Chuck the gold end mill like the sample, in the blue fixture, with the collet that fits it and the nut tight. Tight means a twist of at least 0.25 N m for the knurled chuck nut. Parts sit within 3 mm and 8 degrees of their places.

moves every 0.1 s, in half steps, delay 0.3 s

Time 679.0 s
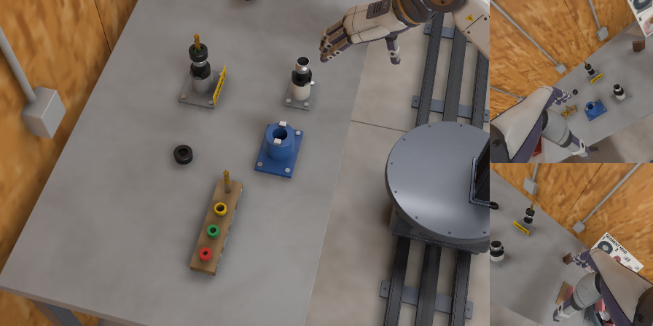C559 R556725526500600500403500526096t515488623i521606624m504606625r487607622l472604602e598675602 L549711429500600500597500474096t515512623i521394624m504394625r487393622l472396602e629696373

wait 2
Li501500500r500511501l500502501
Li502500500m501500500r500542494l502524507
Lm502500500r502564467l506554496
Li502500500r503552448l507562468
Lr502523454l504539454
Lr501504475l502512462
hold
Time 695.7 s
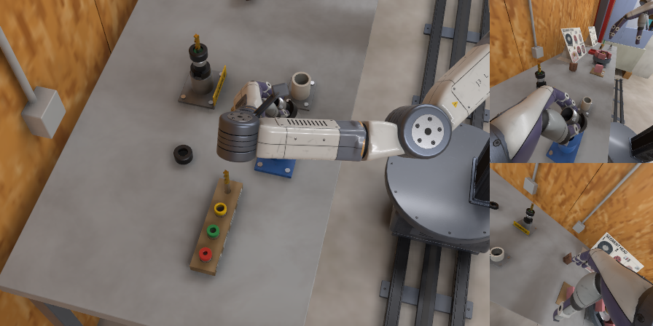C559 R556725526500600500403500526096t515488623i521606624m504606625r487607622l472604602e598675602 L514755433560573532546500411022t514471624i524436625m505434624r490457556l478458551e573734402

L502494501
hold
Lt508465485
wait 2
L504496502495502511500
L506494502491502522500
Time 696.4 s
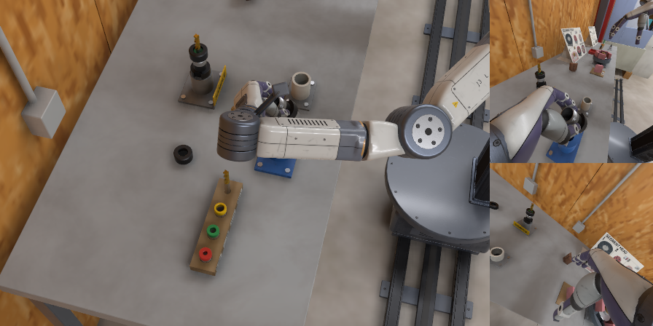C559 R556725526500600500403500526096t515488623i521606624m504606625r487607622l472604602e598675602 L514755433560573532546500411022t515472624i524436625m505434624r490457556l478458551e573734402

L507492503487502531500
L509492504487502531500
L509494504487502531500
L507494505487502531500
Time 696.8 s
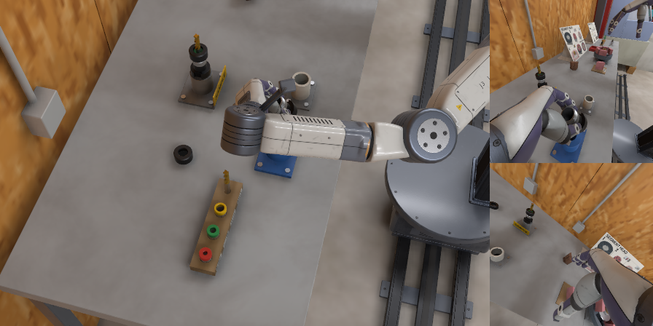C559 R556725526500600500403500526096t515488623i521606624m504606625r487607622l472604602e598675602 L514755433556578529546501411022t516472624i524436625m505434623r490457556l478458551e576734400

L507494503487504531500
L507494503487504531500t504465484i496521492m500514495
L509496504487502531500
L507494503488502530500
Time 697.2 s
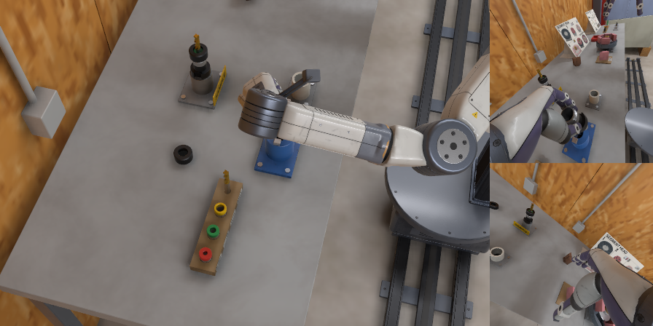C559 R556725526500600500403500526096t515488623i521606624m504606625r487607622l472604602e598675602 L515755434536591520544502410022t517472624i524436625m505434623r490457556l478458551e582734393

L506494502492502520500
L502494501
L501496503499500502500
Lt503465485
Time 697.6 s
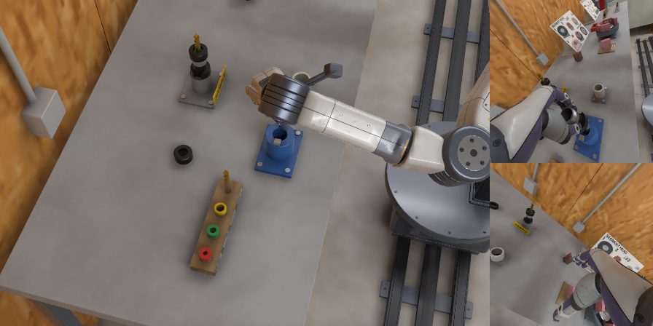C559 R556725526500600500403500526096t515488623i521606624m504606625r487607622l472604602e598675602 L516755434517598511541503409022t517471624i523435625m505434624r490457556l478458551e589732387

hold
L503504499498500504500
L503516499497500507500
L502534501496500514500
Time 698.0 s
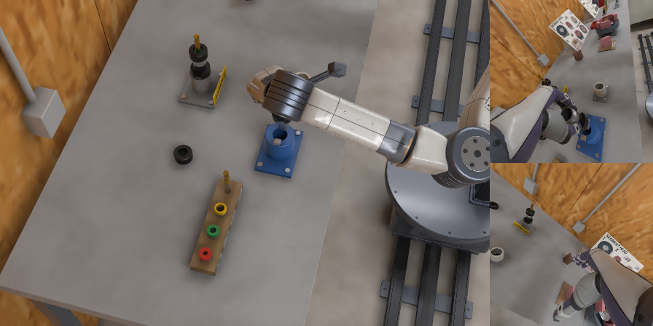C559 R556725526500600500403500526096t515488623i521606624m504606625r487607622l472604602e598675602 L516755434515598510541503409022t516471624i523435625m505434624r490457556l478458551e591731386

L503548503495500517500
L504554502496500516500t503466485
L502550501
L502538501
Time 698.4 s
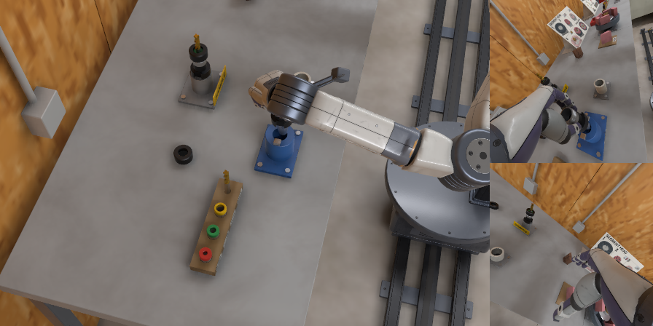C559 R556725526500600500403500526096t515488623i521606624m504606625r487607622l472604602e598675602 L516760434510599508541504409022t516471624i523435625m505434624r490457556l478458551e593732385

L500524500
L500510500500498500500e503494497
L502502501500494500500
L502496501500490500500
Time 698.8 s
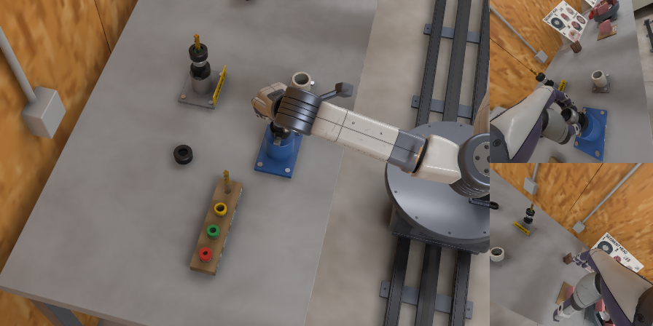C559 R556725526500600500403500526096t515488623i521606624m504606625r487607622l472604602e598675602 L516770434504600507541504409022t515471624i523436625m505434624r490457556l478458551e597732383

L502496501500488500500
L502496501500486500500
L502496501500484500500
L502496501499484502500
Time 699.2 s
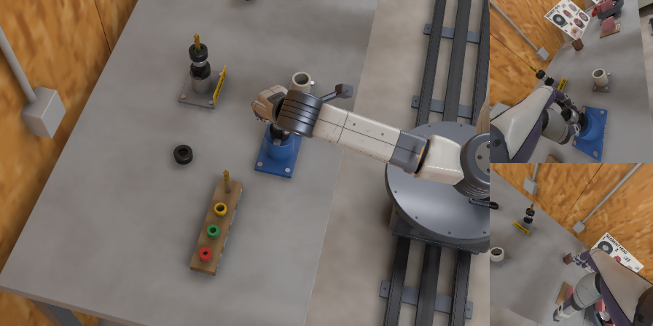C559 R556725526500600500403500526096t515488623i521606624m504606625r487607622l472604602e598675602 L516771434504600507544504411022t515471624i523436625m505433624r490457556l478458551e598731382

L502496501499486502500
L500496500500488500500m501516493
hold
hold
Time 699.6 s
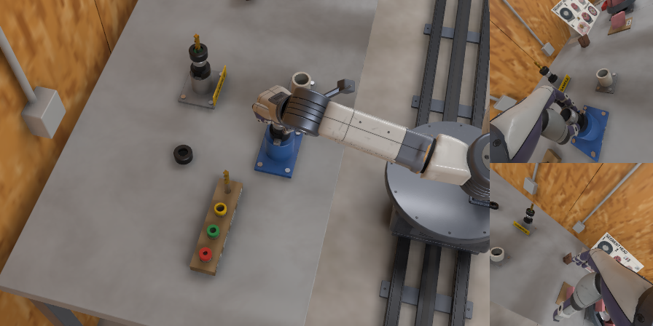C559 R556725526500600500403500526096t515488623i521606624m504606625r487607622l472604602e598675602 L516771434503600507553504415022t512471624i523436625m505433625r490457556l478458551e600729380

hold
hold
L500498500500504500500
L500500500500508500500
L502502501500512500500t508466485
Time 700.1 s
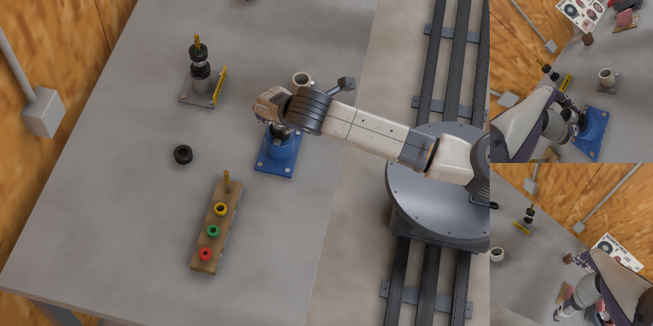C559 R556725526500600500403500526096t515488623i521606624m504606625r487607622l472604602e598675602 L516771434503600507556504417022t512471624i523436625m507432625r490457556l478458551e601728380

L502506501500512500500t506473490i498515494m499513495
Lt502491498i499505499m500505499
Lt499501500i500499500m500499500
Lt498503500i499497500m500497500
